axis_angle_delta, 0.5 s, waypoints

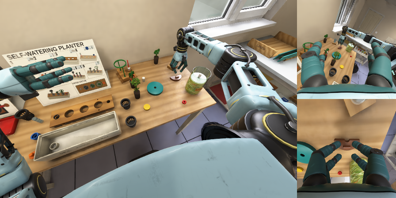R 563 -424 75, -10 1 -99, -9 -100 0, 25, tips 19 -21 131, 19 20 131, -19 20 131, -19 -21 131. L 435 118 358, 26 -96 -7, -88 -26 40, 112, tips 19 66 131, 19 -66 131, -19 -66 131, -19 66 131. Base. Camera 119 -27 557, 51 -20 -84, -37 -93 0

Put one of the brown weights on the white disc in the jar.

right position: 0.1 -0.1 -2.6; rotation: -0.12 -0.10 -0.99 0.5; gripper: 4.2; thumb: 0.0 -0.8 0.0; index: 0.0 0.9 0.0; middle: 0.0 0.9 0.0; ring: 0.0 -0.8 0.0
left position: 0.1 0.0 0.0
base: 0.0 0.0 0.0
